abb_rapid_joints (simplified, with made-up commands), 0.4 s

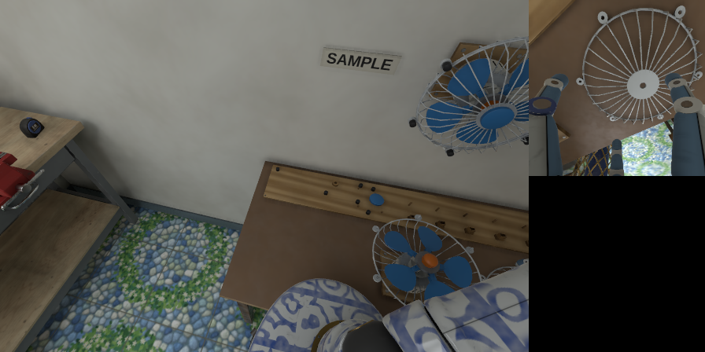R joints 56 53 -11 69 10 59 86, 329 -515 871, -1 1 -100, -90 -43 0, 142, tips 0 -82 146, 71 41 147, -71 41 146. Torso joints 530. Base. Camera 14 168 1548, 61 14 -78, 23 -97 0
MoveAbsJ [56.1,53.4,-11.3,69.2,10.4,58.9,86.2], v10, fine, tool0;
g_MoveTo 142.1;
Set_thumb [0.0,-82.0,146.1];
Set_index [71.5,40.7,147.1];
Set_middle [-70.8,40.9,146.3];
Set_torso [529.7];
Set_base [0.0,0.0,0.0];

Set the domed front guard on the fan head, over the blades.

MoveAbsJ [60.9,62.6,-10.6,57.5,10.4,60.6,80.3], v200, fine, tool0;
Set_index [71.4,40.6,147.1];
Set_middle [-70.9,40.9,146.2];
Set_base [0.1,0.1,0.0];
